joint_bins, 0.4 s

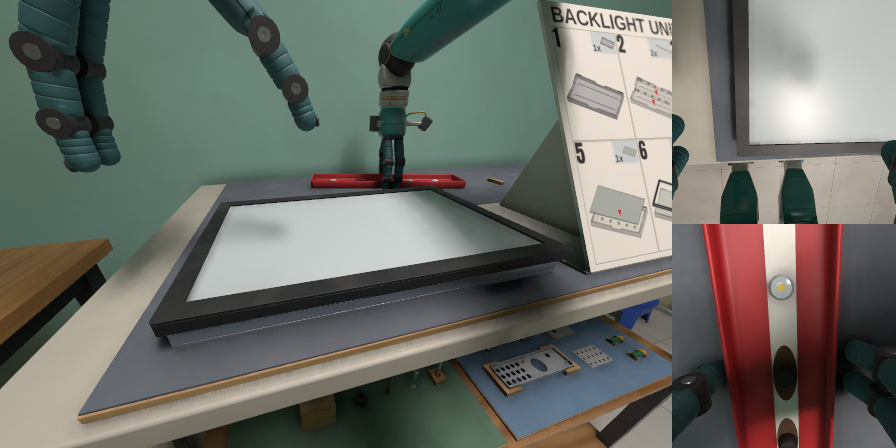R joints 116 45 -117 44 -53 72 30, 668 -267 847, -1 0 -100, -97 25 1, 81, tips 0 -50 146, 12 48 147, -12 49 147. L joints 117 55 -73 120 -76 80 1, 386 28 971, 1 -15 -99, 0 -99 15, 126, tips 0 75 145, 12 -74 147, -12 -74 146. Torso joints 417. Base. Head -14 26. Camera 190 -23 979, 87 -22 -44, -25 -97 0

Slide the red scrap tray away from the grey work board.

147 139 124 145 130 136 135 186 128 122 128 128 134 128 128 134 128 128 128 128 128 128 128 128 255 128 128 128 128 128 128 128 128 128 128 128 128 128 128 128
